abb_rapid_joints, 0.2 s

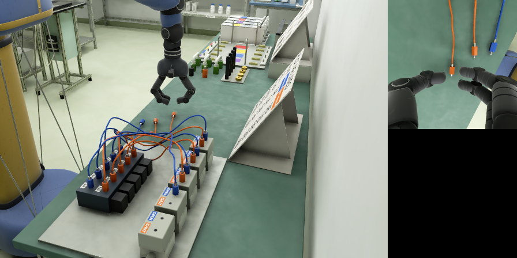R joints 94 23 -119 90 -62 3 -33, 806 -104 64, 0 0 -100, -99 -17 0, 25, tips 0 -24 158, 15 23 160, -15 23 160. Torso joints 846. Camera 1176 -1233 622, -22 84 -49, 97 26 2
MoveAbsJ [94.0,23.4,-119.0,90.1,-62.3,3.2,-33.0], vmax, fine, tool0;
g_MoveTo 24.8;
Set_thumb [0.0,-24.4,158.2];
Set_index [15.2,22.9,160.1];
Set_middle [-15.2,22.9,160.3];
Set_torso [846.4];

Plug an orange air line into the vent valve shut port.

MoveAbsJ [93.4,23.5,-119.1,90.1,-61.8,2.6,-33.0], vmax, fine, tool0;
g_MoveTo 24.6;
Set_thumb [0.0,-24.9,158.6];
Set_index [15.2,23.1,160.2];
Set_middle [-15.2,22.2,160.3];
